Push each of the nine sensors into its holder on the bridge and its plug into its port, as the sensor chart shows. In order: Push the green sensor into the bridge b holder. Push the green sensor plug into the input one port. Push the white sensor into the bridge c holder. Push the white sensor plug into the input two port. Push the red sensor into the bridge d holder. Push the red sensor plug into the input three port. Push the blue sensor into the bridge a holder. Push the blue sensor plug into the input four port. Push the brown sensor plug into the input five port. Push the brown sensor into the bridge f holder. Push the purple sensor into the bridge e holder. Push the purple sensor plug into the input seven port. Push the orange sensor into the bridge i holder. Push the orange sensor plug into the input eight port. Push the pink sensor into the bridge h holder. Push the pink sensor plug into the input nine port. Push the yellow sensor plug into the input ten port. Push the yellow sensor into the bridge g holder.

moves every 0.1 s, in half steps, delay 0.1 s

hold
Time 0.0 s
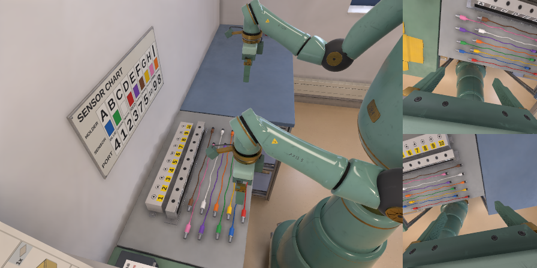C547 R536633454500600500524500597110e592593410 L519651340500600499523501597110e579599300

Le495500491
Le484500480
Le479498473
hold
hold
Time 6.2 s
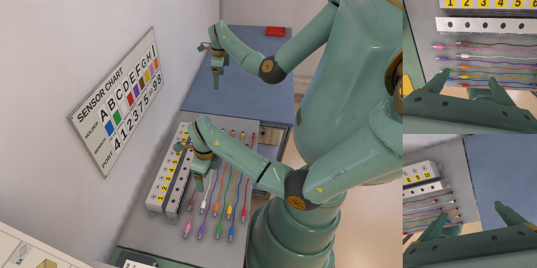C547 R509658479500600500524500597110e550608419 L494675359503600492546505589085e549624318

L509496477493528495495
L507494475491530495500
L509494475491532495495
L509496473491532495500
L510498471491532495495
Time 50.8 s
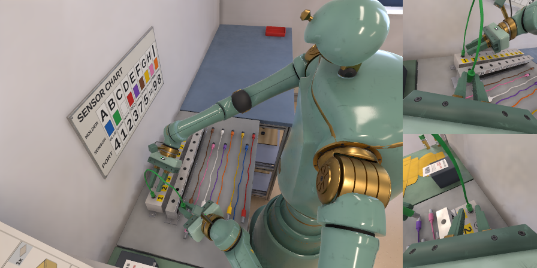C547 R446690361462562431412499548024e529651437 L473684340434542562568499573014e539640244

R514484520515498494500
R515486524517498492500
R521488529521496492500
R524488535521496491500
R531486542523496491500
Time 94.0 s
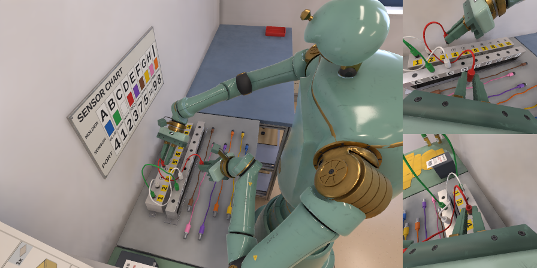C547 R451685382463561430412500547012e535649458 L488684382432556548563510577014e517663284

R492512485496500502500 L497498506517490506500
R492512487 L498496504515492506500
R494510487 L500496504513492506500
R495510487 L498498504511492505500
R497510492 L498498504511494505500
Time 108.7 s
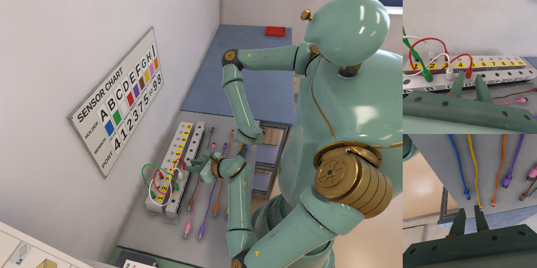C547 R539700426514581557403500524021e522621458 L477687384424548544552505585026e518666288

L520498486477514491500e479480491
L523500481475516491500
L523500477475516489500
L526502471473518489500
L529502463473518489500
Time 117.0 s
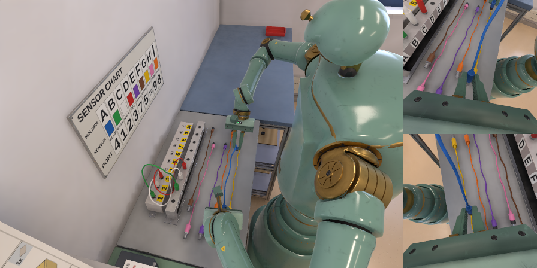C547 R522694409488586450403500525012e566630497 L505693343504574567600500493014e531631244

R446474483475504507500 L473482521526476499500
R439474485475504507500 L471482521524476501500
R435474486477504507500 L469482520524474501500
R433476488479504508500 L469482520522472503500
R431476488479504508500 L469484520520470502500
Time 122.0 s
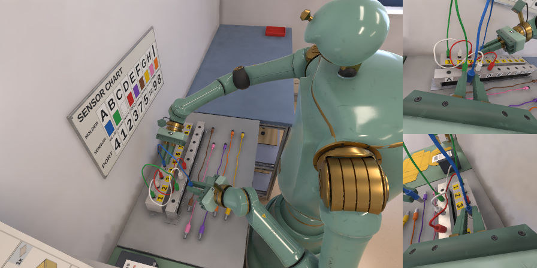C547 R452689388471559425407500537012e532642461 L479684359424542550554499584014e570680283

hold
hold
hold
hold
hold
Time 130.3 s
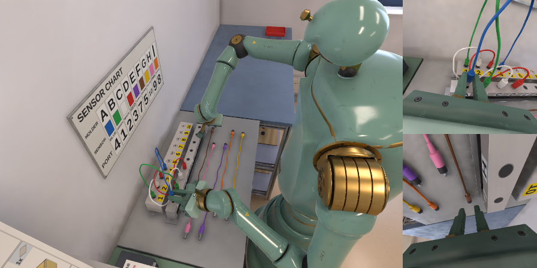C547 R501702454512584552403499524021e529613473 L462687352417542536539499592014e563682290

hold
L500502500
L500506500
L500508500
L500508500
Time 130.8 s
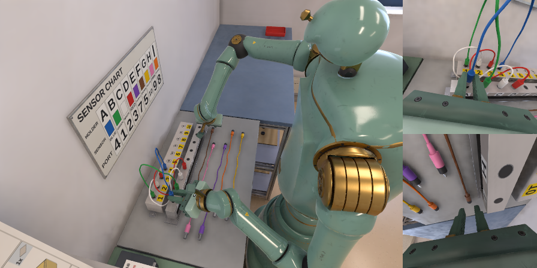C547 R501702454513584552403499524021e529614473 L462688352417542536539499592014e564682290

L502508500
L502508500
L502508500
L500510500
L500514502
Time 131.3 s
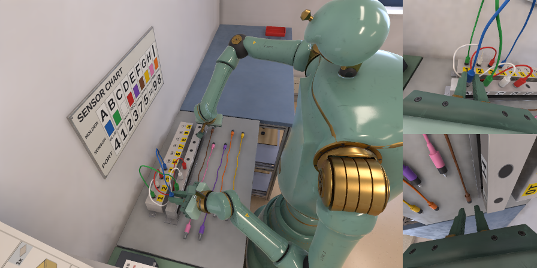C547 R501702453512584552403499524021e529614473 L462689352416541536539500592014e564682290

L500516502
L500518502
L500510502
L500510502
L500514502
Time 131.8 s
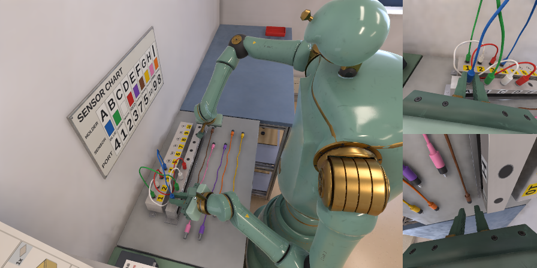C547 R501702453512584552403499524021e529614473 L462691352416541536539500592014e565682290

L498516502
L498518502
L498518502
L498518502
L498522502
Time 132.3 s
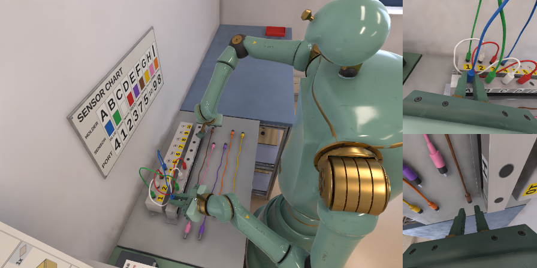C547 R501701453512584552403499524021e529614473 L462693352416540536539500592014e566682290

L498502502498500498500
hold
hold
hold
hold
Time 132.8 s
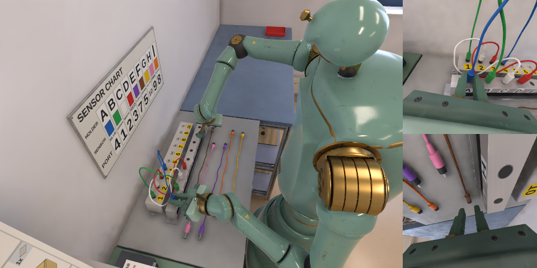C547 R501702454512584552403499524021e529614473 L462693352416541536539500592014e566682291

hold
L498500502500500498500
L498498502
hold
hold
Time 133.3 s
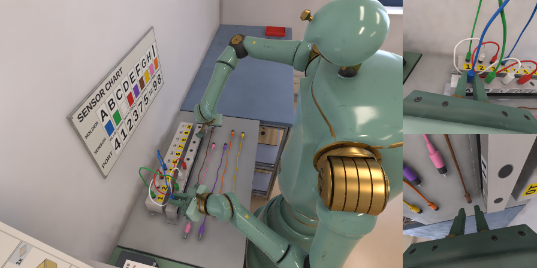C547 R501702454513584552403499524021e529614473 L462693352417542535539500592014e565682291

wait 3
L498496502
L500496500
hold
hold
R502502500
R502508500
R502514500
R502518502
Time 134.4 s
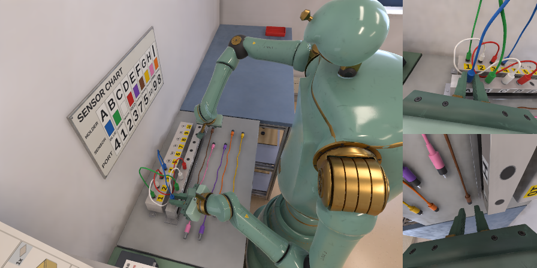C547 R501703454513584552403500524021e529615473 L462693352417542536539499592014e565682291

R502522502
R502524502
R500522502
R500520500
R500516500
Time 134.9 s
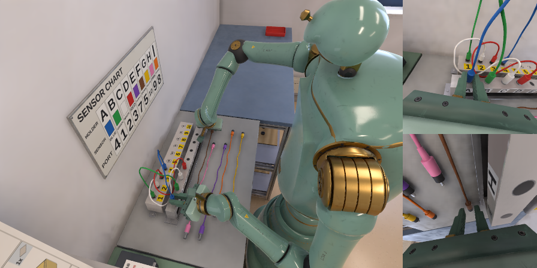C547 R501709454513584552403500524021e529619472 L462693352417543536539499592014e565682290

R500510500
hold
hold
R502500500500500498479
hold
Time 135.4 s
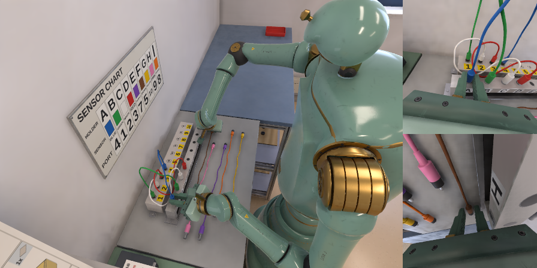C547 R501711454513584552403500524013e529620471 L462693352417543536539499592014e565682290

hold
hold
hold
hold
L502498500500500500500
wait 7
R502496500 L502498500500500500514
R502494502 L502498500500500500512
R500492504 L504494497
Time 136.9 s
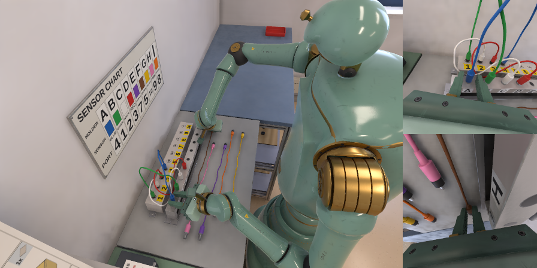C547 R501710454513584552403500524012e529620471 L462692352417543536539499592026e565682291

R500490504 L507488493500500502500
R502488504 L509486491
R501488506 L511488491
R503490508 L513488492498500500500
R503490510 L515488494496502498500
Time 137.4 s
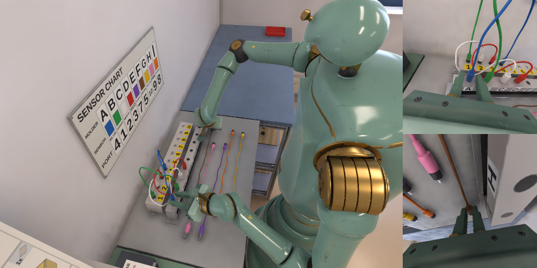C547 R501708456513584552403500524012e530618473 L465689350417542535539500592026e567682289

R503492512 L515488494494504497500
R503494512 L515488494492506497500
R505496513 L515490494491508495500
R504496517 L517492496487510492500
R504496519 L518494498483512492500
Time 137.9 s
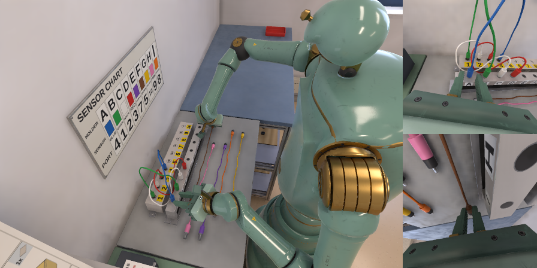C547 R502706460513584552403500524012e532617476 L469687349421549537545506589026e565680284

R504496519 L520496498479514489500
R506494519 L522500501477516489500
R506494521 L524502505475518489500
R505494525 L529504512475518487500
R507496527 L534502518475518487500
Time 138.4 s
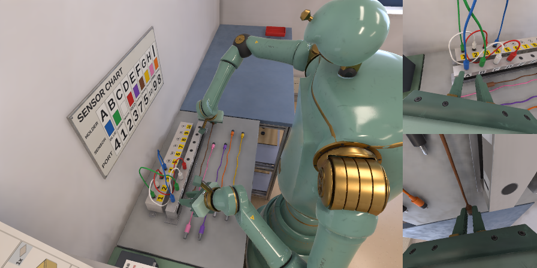C547 R503706464513584552403500524012e534616479 L474687349430562536557517580026e560679281

R507496527 L535504526473518487500
R507496527 L535506530473518487500
R507498529 L534506534473518487500
R509498529 L532506534473520487500
R509498529 L528506536472520484500
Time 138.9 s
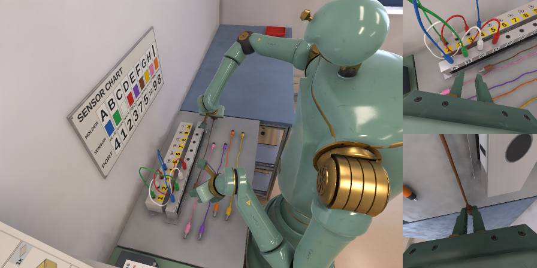C547 R505705473513584552403500524012e539615484 L484688358446579529573528562026e551682292

R507498529 L524506535473518487500e470506567
R504498519 L513502524483512492500e456492517
L505500509e438476466
L500500498e427464441
Le423456440
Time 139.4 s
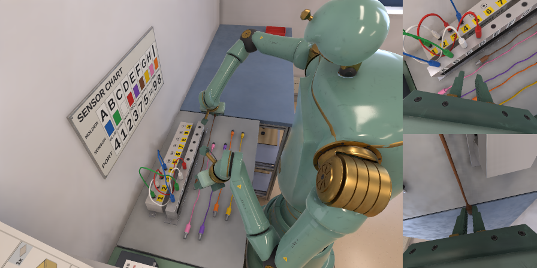C547 R505704477513584552403500524012e542615486 L487689363453585523580530551026e538678293

Le424450444
Le425444453
Le428438459
Le432434465
Le437434474
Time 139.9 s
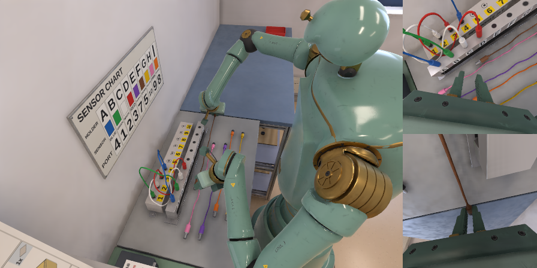C547 R505704477513584552403500524012e542615486 L487689363453585523580530551026e519663282

Le438432480
Le443430485
Le449430492
R502498502 L502500502498502498495e451436502
R505500513 L506502515487510492500
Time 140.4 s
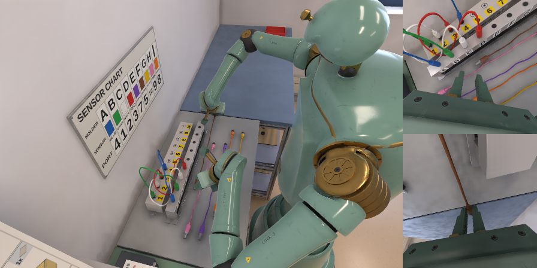C547 R505704477513584552403500524012e542615486 L487689363453586523580530551026e504646279

R507500525 L511504529477516487500
R509500529 L513506542473520487500
R509498529 L513508544473520487500
R507498527 L511508546471520486500
R505498527 L508508547471520486500
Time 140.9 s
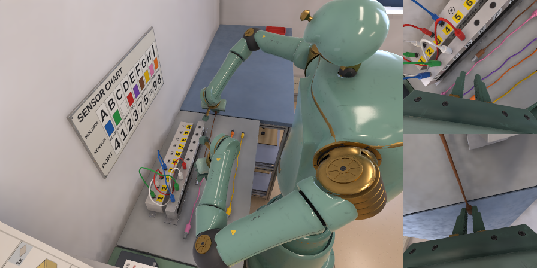C547 R507704484513584552403500524012e546615490 L489691373467594508591529530021e496643298

R507498523 L508506547473518487500
R508498521 L509506543473518487500
L506506537475518487500
L504508533475518489500
R500500500 L501510526475518489500
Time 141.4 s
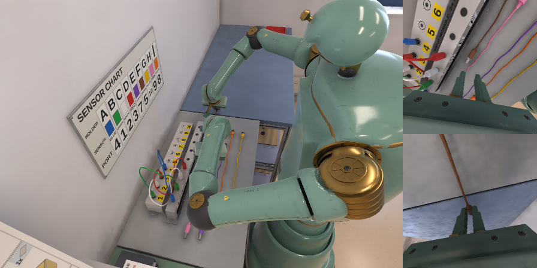C547 R508704488513584552403500524012e549614492 L490694384478597489597522507021e493638319

L499508522475518489500
L498508514477518489500
L497508506479516489500
L494508503479514489500
L491508505481514492500
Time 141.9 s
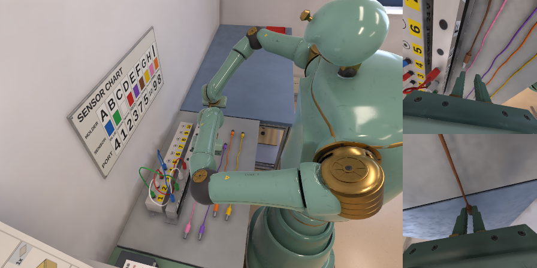C547 R508704488513584552403500524012e549615492 L490696388485595473599512490021e495636330

L489508505483512492500
L489508505487510494500
L490508503491508495500
L490506503492506497500
L488506503494504497500
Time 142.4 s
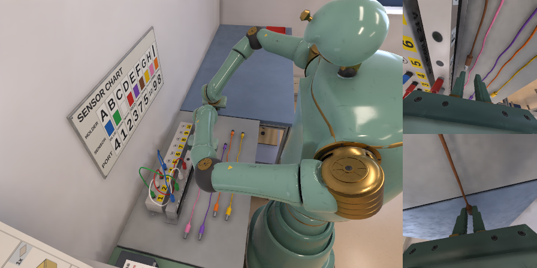C547 R508704488513584552403500524012e549615492 L486699389489591461598503479021e498636339

L490506503496504500500
L490506501
L492506501
L496504502500500500500
hold
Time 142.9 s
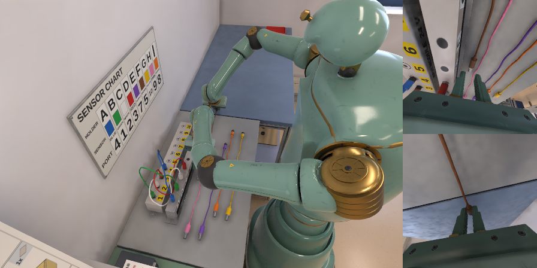C547 R508704488513584552403500524012e549615492 L484700390489591459597502477021e499637342

L500498500
hold
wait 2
L502504500
L502508500
L502514500
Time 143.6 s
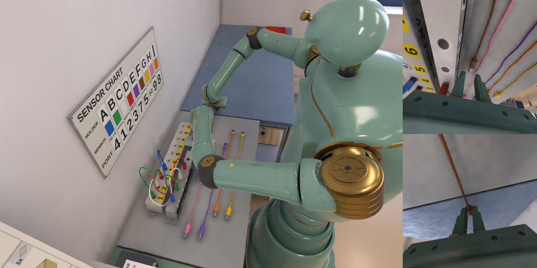C547 R508704488513584552403500524012e549615492 L484701390488591459597502477021e500638342

L504520500
L504524502
L504524502
L504524502498502498500
L502522502
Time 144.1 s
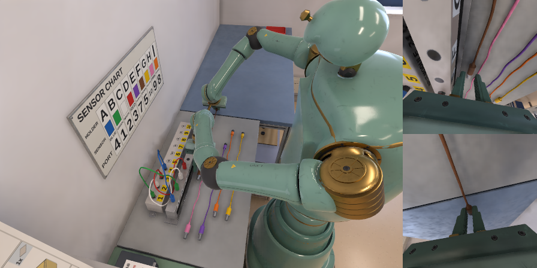C547 R508705488513584552403500524012e549615492 L484707390489591459597502477021e503641344

L504518502500500500500
L502510500
L502504500
L500502500502500500479
hold
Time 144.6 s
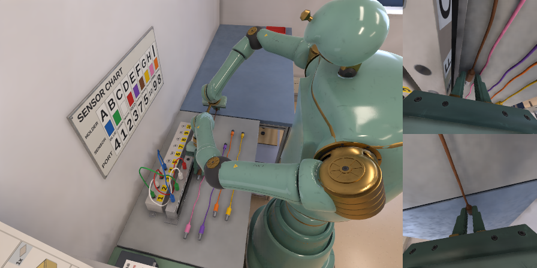C547 R508704488513584552403500524012e549615492 L485710391489590459597501476020e504643345

hold
hold
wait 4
R500498498498500502500 L502498500
R500496496 L504494500502500500500
R501494494496500502500 L506490501504500498500
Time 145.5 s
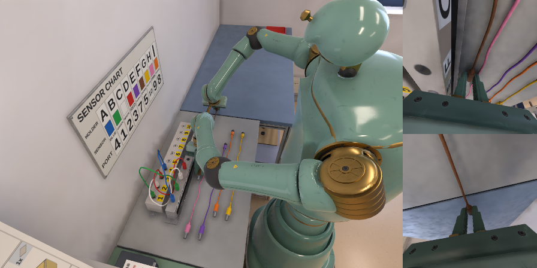C547 R508704488513585552403500524012e549614492 L485710391489591459597501476014e503643344

R501494494492500501500 L508486501508500499500
R499494494488500503500 L508488501512500497500
R499496494483500506500 L508490501517500494500
R499496494477500507500 L510490501523500493500
R499496494471498507500 L510490501527498493500
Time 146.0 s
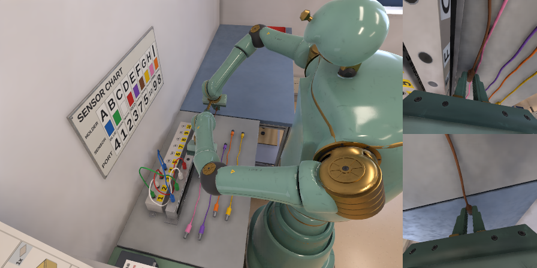C547 R508703486510590542403500524012e554613496 L487707391492595470597501476014e500643336

R499496490469498508500 L510490503531498492500
R499496488467500508500 L512490503533500490500
R499496488467500508500 L512490503533500490500
R497494488467500508500 L511488505531500492500
R498492486467500510500 L513488508531500492500
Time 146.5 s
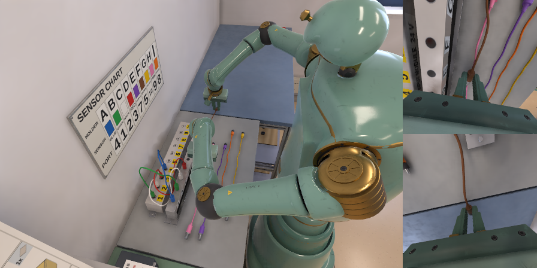C547 R507703483504599515403500523012e565614501 L489704392499600498597501477014e498647320

R496490485467500510500 L515486508533500492500
R494488483467500508500 L515484508535500490500
R490486481465500508500 L517484510535500490500
R489484478465500510500 L517482512535498490500e526532453
R489482478465502510500 L516482514535498492500
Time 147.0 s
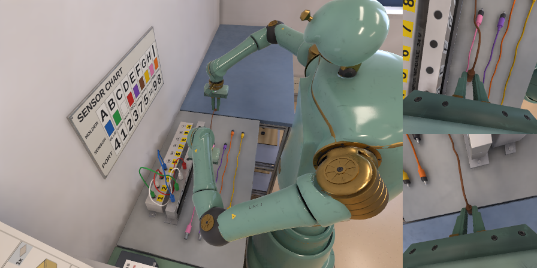C547 R505700478497599483403501523012e572615503 L493700395506596529597500477014e502654307

R489480476465502510500 L517480512535496492500
R487482476467500510500 L515480510533492492500
R485480474469500508500 L511482509531490494500
R481480472473502507500 L507482511529488495500
R480482467475502507500 L505482509527486495500
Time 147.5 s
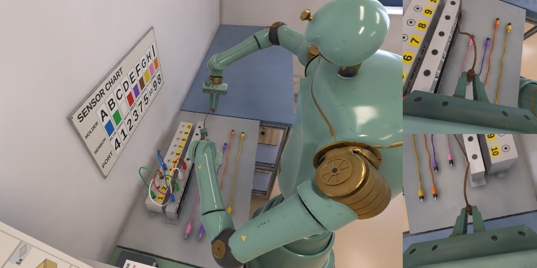C547 R501695472489589455403500524012e574617503 L496696398509582556599500484014e510661297

R476480463475500507500e486504496 L503484506527484495500
R473478458475500507500 L501484506527482497500
R467476456475502507500 L501484508526480499500
R464476451475502507500 L501484508526478499500
R462476449477502507500 L501484506524476501500
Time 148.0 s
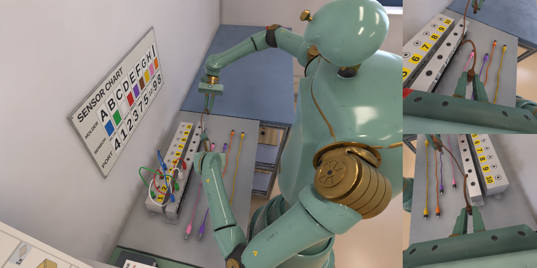C547 R494689461483575436403500525012e569619501 L497691400500566575600500500014e520668290

R462478447479502508500 L501484506522476503500
R462478447479502506500e480532485 L501484508522476503500
R460480445481502506500e480540481 L501484508520474502500
R460482445483502504500e478542479 L499486506518474504500
R458484445487504505500e477540477 L498490504514474504500
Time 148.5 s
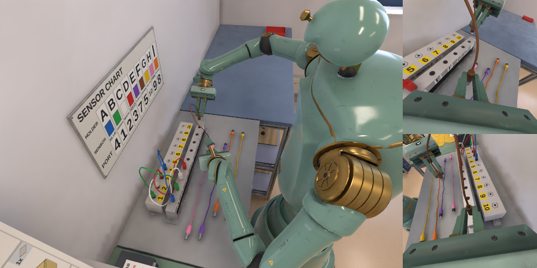C547 R483683446479561424404500527012e563628497 L497687402481551584597500522014e534675290

R460488445489502505500 L498492504510474503500
R462490449494502503500 L498492504508474503500
R466494451496502502500 L498494502504476502500
R466498448498504502500 L498496502502476502500
R466502448 L498498502502476500500
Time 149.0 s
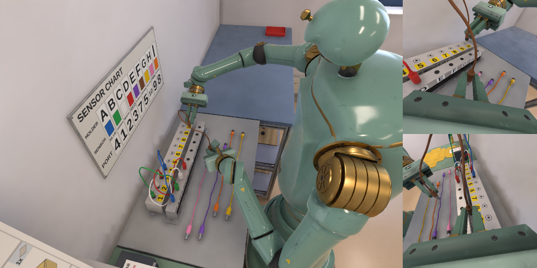C547 R473681433476555420404500528012e555633491 L496686402461544581590500543014e549682296

R466504448500502500500 L500498500500478500500
R466504450500502500500 L498496500500478500500
R466506448 L498496502500480500500
R468506450500502502500 L498498502500482502500
R470506452 L498498500500484502500
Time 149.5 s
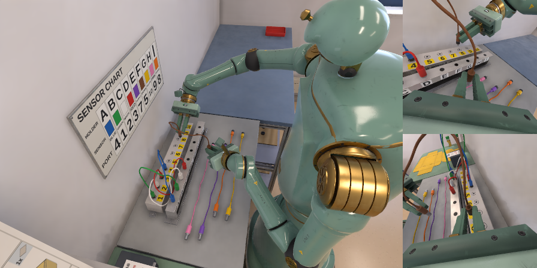C547 R464682419475554420405500530012e545636482 L495685403446544572580499560014e562685306

R473506456498502500500e471502472 L496498500500486500500
R481506461 L496498500500488500500
R484508466500502500500 L498498502502490500500
R488508470 L500498502502492500500
R487508472 L498498502500492500500
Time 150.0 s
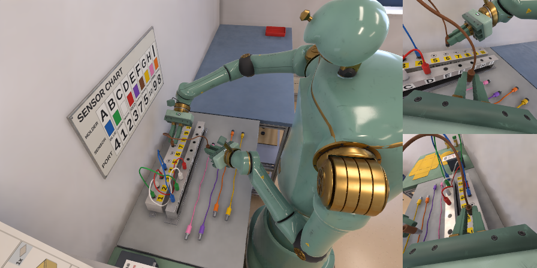C547 R458684408474554420405500531012e539638475 L495685403438543566573499569014e568685311

R489508472 L496498502500494502500
R491508477 L498498502500496502500
R493508477 L500498502500498500500
R494508479 L500498500500498500500
R494508483 L498498500500498500500
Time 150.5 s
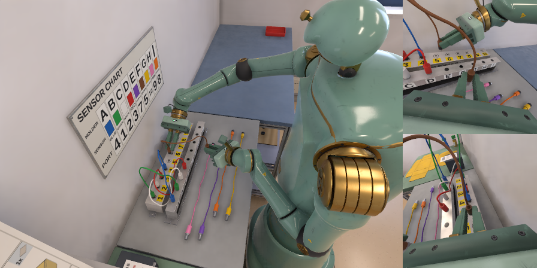C547 R455687401474554420405500531012e536639470 L494684403435543563570500572014e570685314

R496506485 L498498502500498500500
R498504486 L498498502500498500500
R497504488 L498500500
R499502492
L500500500
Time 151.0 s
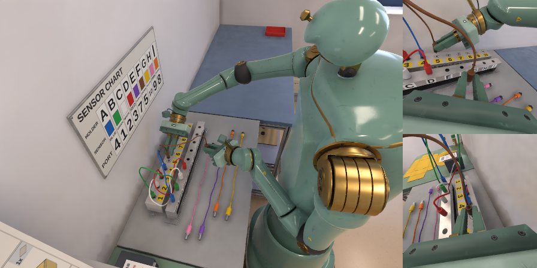C547 R454689398474554420405500531012e535640467 L493684403434543562568500573014e570685314

hold
hold
R500500500
hold
R500502500
R502504502500502500500
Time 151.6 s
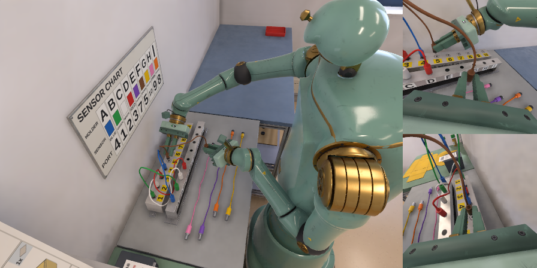C547 R454689398474554420405500531012e534641467 L493685403434543562568500573014e570685315

R502506502
R500508502
R500508500
R500508498
R500508500
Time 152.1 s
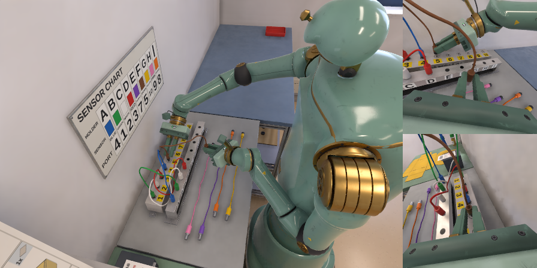C547 R454691398473554420405500532012e535642467 L493685403434543562568500573014e570685315

R500508500
R500508500
R500508500
R500510500
R500512500
